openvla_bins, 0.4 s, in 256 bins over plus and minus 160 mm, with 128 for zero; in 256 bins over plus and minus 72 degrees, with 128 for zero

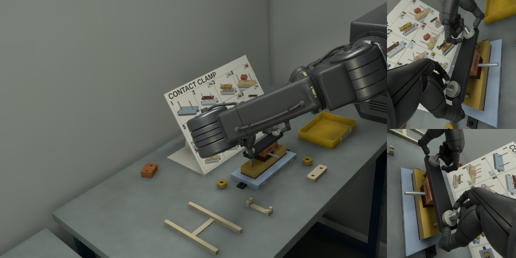R 274 15 1441, 11 87 48, -99 11 4, 25, tips 13 13 91, 13 66 92, 5 36 62, -8 34 55, -18 32 50. L 177 72 1356, 11 87 48, 2 48 -88, 25, tips 14 -13 90, 13 -66 91, 5 -37 62, -8 -34 55, -18 -33 50. Base. Camera 832, -11 -87 -48

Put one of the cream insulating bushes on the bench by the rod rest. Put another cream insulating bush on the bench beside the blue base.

128 129 128 128 128 128 61 129 131 129 129 124 128 128 128 128 128 128 128 128 128 128 128 128 128 128 128 128 62 128 125 128 129 132 128 128 128 128 128 128 128 128 128 128 128 128 128
